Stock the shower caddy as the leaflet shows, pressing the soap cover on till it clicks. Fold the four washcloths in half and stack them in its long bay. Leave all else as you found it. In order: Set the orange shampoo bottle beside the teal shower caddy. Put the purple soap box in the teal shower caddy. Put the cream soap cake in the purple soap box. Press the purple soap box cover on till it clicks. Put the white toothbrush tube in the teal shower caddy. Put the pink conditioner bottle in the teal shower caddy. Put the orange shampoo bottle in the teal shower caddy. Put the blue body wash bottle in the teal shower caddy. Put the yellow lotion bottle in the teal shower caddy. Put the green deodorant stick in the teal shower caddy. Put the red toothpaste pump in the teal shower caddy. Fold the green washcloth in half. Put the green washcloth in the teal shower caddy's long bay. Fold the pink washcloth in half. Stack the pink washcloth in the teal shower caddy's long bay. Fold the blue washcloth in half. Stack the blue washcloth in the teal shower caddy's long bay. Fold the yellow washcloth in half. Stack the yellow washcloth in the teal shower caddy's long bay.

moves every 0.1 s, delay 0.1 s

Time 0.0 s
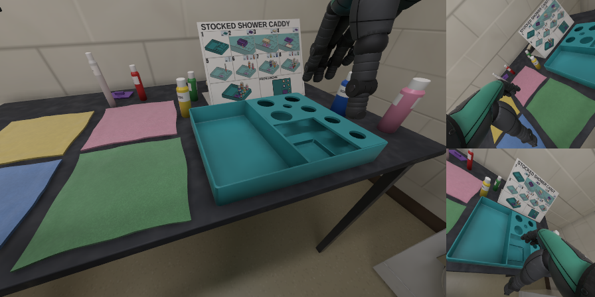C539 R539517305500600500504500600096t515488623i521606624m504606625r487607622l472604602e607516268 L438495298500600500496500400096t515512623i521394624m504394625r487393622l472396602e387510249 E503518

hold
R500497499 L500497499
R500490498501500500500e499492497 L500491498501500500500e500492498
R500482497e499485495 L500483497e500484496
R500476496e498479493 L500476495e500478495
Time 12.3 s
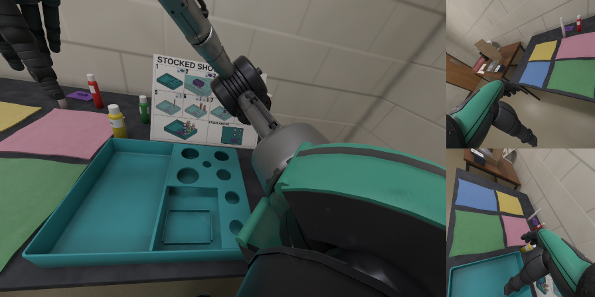C538 R447523309500600500419500559096t515488623i521606624m504606625r487607622l472604602e519525341 L397501222500600500581500441096t515512623i521394624m504394625r487393622l472396602e413517153 E446531

B500473504
B499461505
B499457505
B499461505
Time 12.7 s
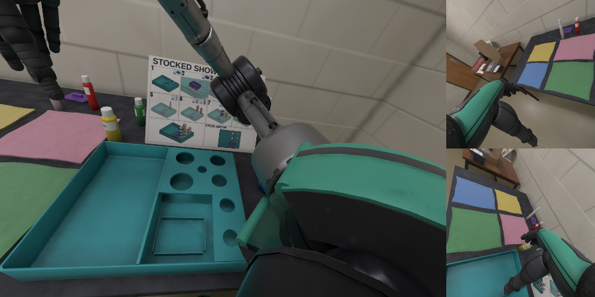C538 R447523309500600500419500559096t515488623i521606624m504606625r487607622l472604602e520525342 L397501222500600500581500441096t515512623i521394624m504394625r487393622l472396602e414517154 E446531

B500473504
hold
hold
hold
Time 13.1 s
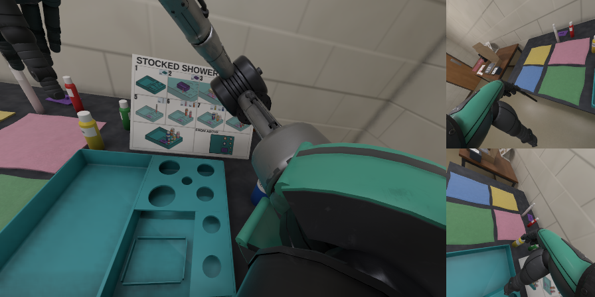C538 R447523309500600499419500559096t515488623i521606624m504606625r487607622l472604602e518525339 L397501222500600500581500441096t515512623i521394624m504394625r487393622l472396602e412517152 E446532

hold
hold
hold
hold
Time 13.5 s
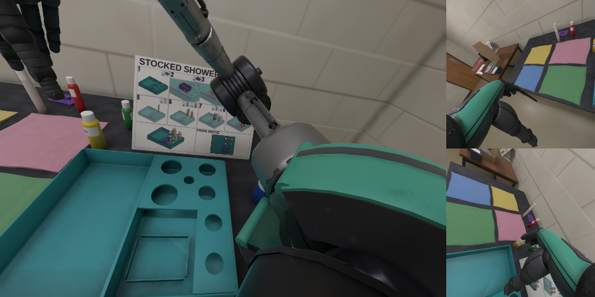C538 R447523309500600500419500559096t515488623i521606624m504606625r487607622l472604602e518525340 L397501222500600500581500441096t515512623i521394624m504394625r487393622l472396602e412517152 E446531

hold
hold
hold
R503499502
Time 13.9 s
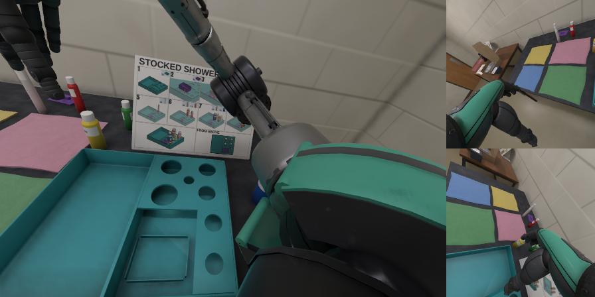C538 R447523309500600500419500559096t515488623i521606624m504606625r487607622l472604602e518525341 L397501222500600500581500441096t515512623i521394624m504394625r487393622l472396602e413517153 E446531

R514497510500501500500t500506501i500494501m500494500r500494500l500496502e519494505
R527496518500503500500t500511501i500489501m500488500r500488500l500491504e538490509
R537494525500504500500t500508501i500488501m500488500r500488500e545495509
R541494528500504500500t500506500i500495500m500495500r500495500e544503507
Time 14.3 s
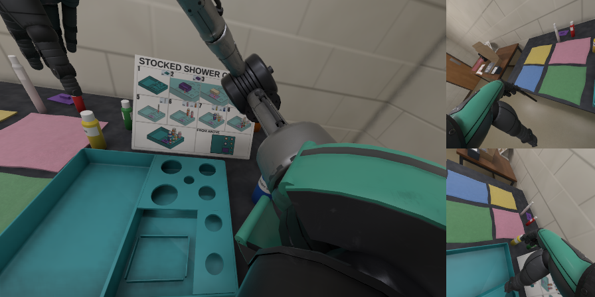C538 R455522315500600500421500561087t515496624i521597626m504598625r488598622l472598605e531523343 L398501222500600500581500441096t515512623i521394624m504394625r487393622l472396602e413517153 E446531

R541495528500504500500r500496500l500497502e543505504
R540496528500504500500t500508501i500498500m500499500e545505501
R540496529500504499500t500502500i500498500m500498500r500498500
R542496529500504499500t500505500r500499500
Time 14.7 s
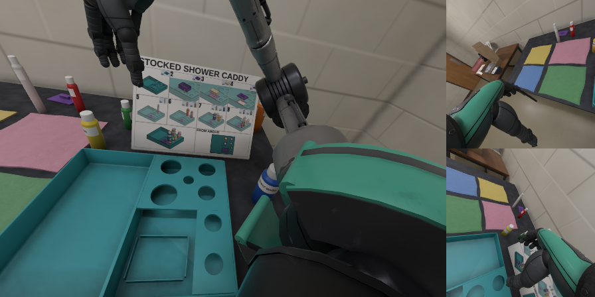C538 R472520327499600500425500566077t515502625i521593626m504595625r488593622l472594607e551526344 L397501222500600500581500441096t515512623i521394624m504394625r487393622l472396602e413517152 E446531

R542497530500504500500t500511500i500495500m500497500
R541497530500504500500t500501500i500499500m500499500
R541497530500504499500t500496500i500501500m500499500
R540497530500504499500
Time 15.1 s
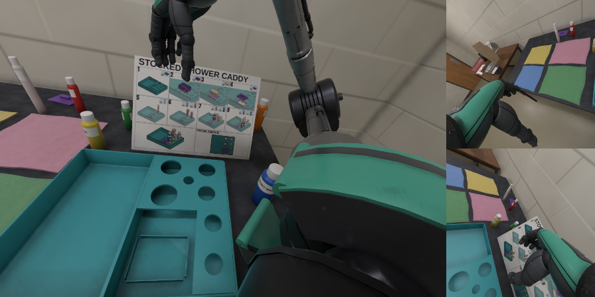C538 R489519340500600500429500570068t515508625i521590626m504592625r488592622l472594608e570528339 L397501222500600500581500441096t515512623i521394624m504394625r487393622l472396602e412517152 E446531

R540498530500505500500i500501500
R540498530500505500500
R541499531500504500500
R540500531500504500500e529501478
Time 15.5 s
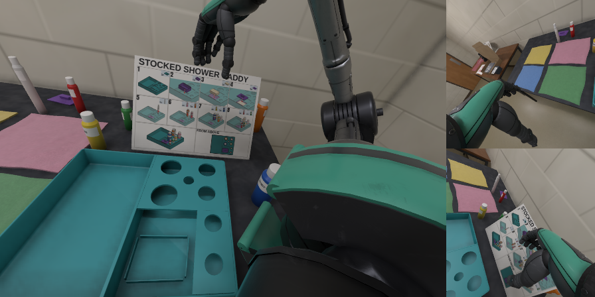C538 R507518353500600499433500575075t515502625i521592626m504592625r488592622l472594608e587528330 L397501222500600500581500441096t515512623i521394624m504394625r487393622l472396602e412517153 E446531

R540500531501504500500e523504481
R540499531501504500500e519504483
R541500530500504499500e517500483
R542501529500504499500e515500484
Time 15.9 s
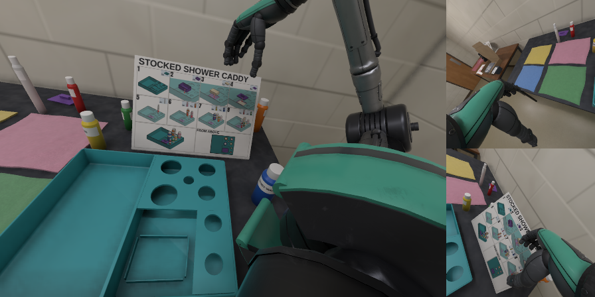C538 R524518366499600500438500578075t515502625i521592626m504592625r488592622l472594608e595529322 L397501222500600500581500441096t515512623i521394624m504394625r487393622l472396602e413517153 E446531

R542501528501503500500e512503487
R543501528501503500500e511502487
R543503528500503500500e508500490
R541503528500503499500
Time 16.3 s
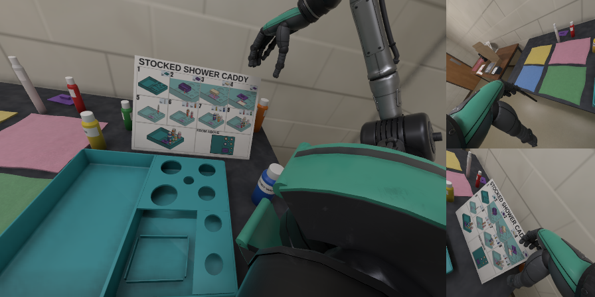C538 R542519378500600500441500581075t515502625i521592626m504592625r488592622l472594608e600529317 L397501222500600500581500441096t515512623i521394624m504394625r487393622l472396602e412517153 E446531

R540503529501503499500
R540505530501503500500
R539506531500504500500
R536507533500504500500
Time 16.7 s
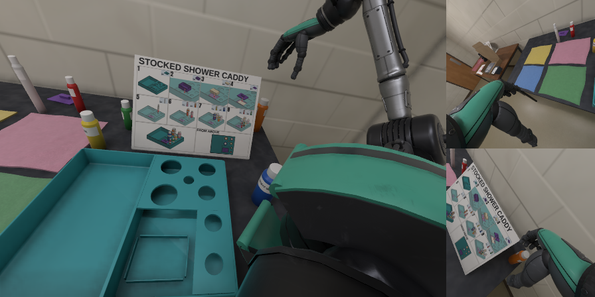C538 R559521391499600500445500583075t515502625i521592626m504592625r488592622l472594608e600529317 L398501222500600500581500441096t515512623i521394624m504394625r487393622l472396602e413517153 E446531

R530509537501504499500
R523511541501505499500
R511518542
R498525540
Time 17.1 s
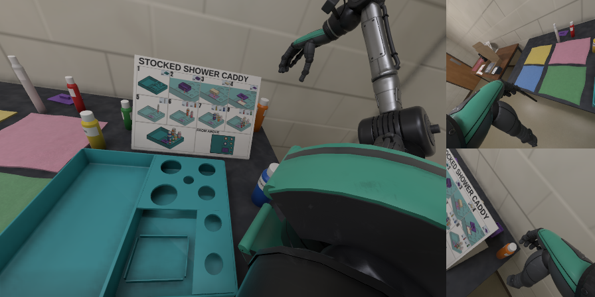C538 R571525407499600499450500587075t515502625i521592626m504592625r488592622l472594608e594528323 L398501222500600500581500441096t515512623i521394624m504394625r487393622l472396602e412517153 E446531

R491530535501501499500
R488532529
R487531522
R486528518
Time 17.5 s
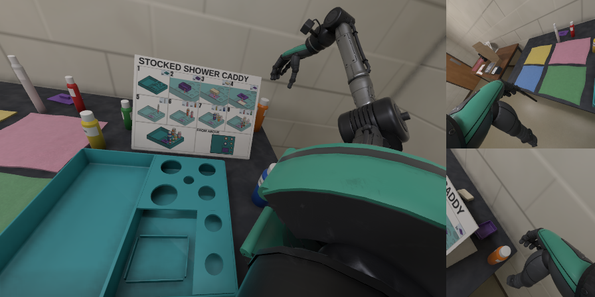C538 R568538421500600499451501587075t515502625i521592626m504592625r488592622l472594608e589528328 L398501222500600500581500441096t515512623i521394624m504394625r487393622l472396602e413517153 E446531

R487523515
R489518512
R493510507
hold
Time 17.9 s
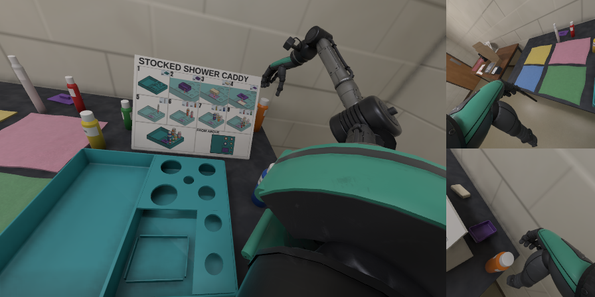C538 R564548427500600500451501587075t515502625i521592626m504592625r488592622l472594608e587529330 L398501222500600500581500441096t515512623i521394624m504394625r487393622l472396602e413517153 E446531

hold
hold
hold
R500500500
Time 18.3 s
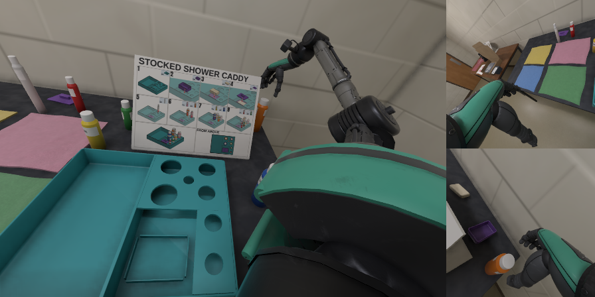C538 R563548427500600500451500587075t515502625i521592626m504592625r488592622l472594608e587529330 L398501222500600500581500441096t515512623i521394624m504394625r487393622l472396602e412517153 E446531

R500506499
R500515499
R500522498
R500523498
